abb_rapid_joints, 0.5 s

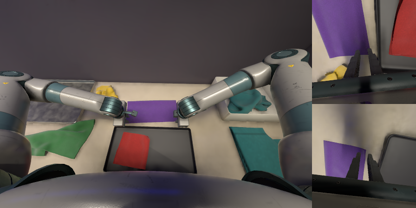R joints 86 29 -122 133 -133 74 24, 448 -122 45, 27 1 -96, -96 -3 -27, 21. L joints 75 44 -111 137 44 -81 13, 439 194 44, 27 1 -96, -96 -3 -27, 23. Torso joints 763. Base. Camera 127 3 677, 57 2 -82, 3 -100 0
T_ROB_R: MoveAbsJ [85.7,29.1,-122.0,133.2,-133.1,74.4,23.7], vmax, fine, tool0;
T_ROB_R: g_MoveTo 20.7;
T_ROB_L: MoveAbsJ [74.9,44.4,-110.5,136.9,43.6,-80.8,12.6], vmax, fine, tool0;
T_ROB_L: g_MoveTo 23.0;
Set_torso [763.0];
Set_base [0.0,0.0,0.0];

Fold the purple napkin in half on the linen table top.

T_ROB_R: MoveAbsJ [89.4,29.5,-120.8,131.1,-122.7,70.3,18.3], vmax, fine, tool0;
T_ROB_L: MoveAbsJ [78.2,44.8,-108.6,135.2,53.9,-79.0,8.5], vmax, fine, tool0;
T_ROB_L: g_MoveTo 19.6;
Set_torso [763.9];
Set_base [-0.2,0.0,0.0];
